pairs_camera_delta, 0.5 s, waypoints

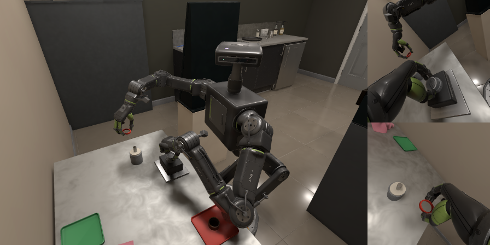R -296 41 1028, 1 85 53, -68 40 -62, 35, tips 15 22 124, 24 71 125, 6 72 125, -10 41 64, -21 40 58. L -59 147 917, -13 74 66, 61 59 -54, 33, tips 15 -23 124, 24 -72 126, 6 -72 125, -10 -43 56, -22 -42 51. Base. Camera 1523, -1 -85 -53

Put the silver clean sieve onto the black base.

R: position x=+1 y=+0 z=-1 rotation rx=+0.1 ry=+0.3 rz=-0.2 grip=-3 thumb thumb_x=+0 thumb_y=+2 thumb_z=+0 index index_x=-1 index_y=-2 index_z=-1 middle middle_x=+0 middle_y=-2 middle_z=-1 ring ring_x=+0 ring_y=+0 ring_z=-1 little little_x=+0 little_y=+0 little_z=+0 | L: position x=+0 y=+2 z=+4 rotation rx=-6.8 ry=+2.7 rz=-5.0 grip=-14 thumb thumb_x=+1 thumb_y=-11 thumb_z=-2 index index_x=-1 index_y=+7 index_z=-1 middle middle_x=+0 middle_y=+5 middle_z=-1 ring ring_x=+0 ring_y=+1 ring_z=+0 little little_x=+0 little_y=+0 little_z=+0 | base forward=+0 left=+0 turn_left=+0.0
